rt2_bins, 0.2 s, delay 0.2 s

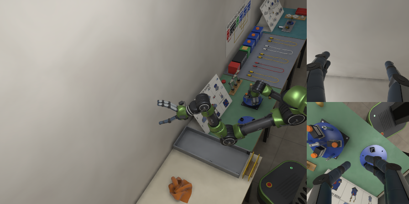R 518 24 962, -2 1 -100, -90 43 2, 33, tips 0 -26 145, 12 25 147, -12 25 147. L 451 813 1508, 54 83 12, -4 17 -98, 126, tips 0 75 145, 12 -74 147, -12 -74 146. Base. Camera -433 1137 2592, 66 -22 -72, -50 -84 -20

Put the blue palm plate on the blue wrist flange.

0 108 158 107 127 128 108 186 128 128 128 128 128 128 128 128 128 128 128 128 128 128 128 0 128 128 128 128 128 128 128 128 128 128 128 128
